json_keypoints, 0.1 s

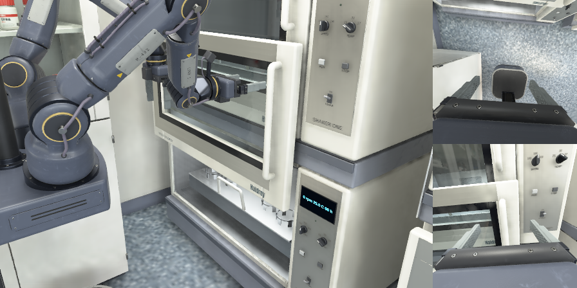R 608 -150 1058, 100 0 -1, 0 -100 0, 110. L 435 95 973, 0 0 -100, 0 -100 0, 110. Camera -94 -960 1291, 54 75 -37, 81 -59 0
{"right": {"points": [487.8, -149.8, 1059.0, 608.1, -85.4, 1058.5, 607.5, -215.4, 1058.0]}, "left": {"points": [435.2, 95.0, 1093.3, 434.9, 30.1, 973.3, 434.9, 160.1, 973.4]}}

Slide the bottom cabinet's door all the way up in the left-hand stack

{"right": {"points": [476.6, -149.9, 1058.8, 597.0, -85.5, 1058.7, 596.3, -215.5, 1058.2]}, "left": {"points": [435.1, 95.1, 1093.4, 435.0, 30.1, 973.4, 435.0, 160.1, 973.4]}}
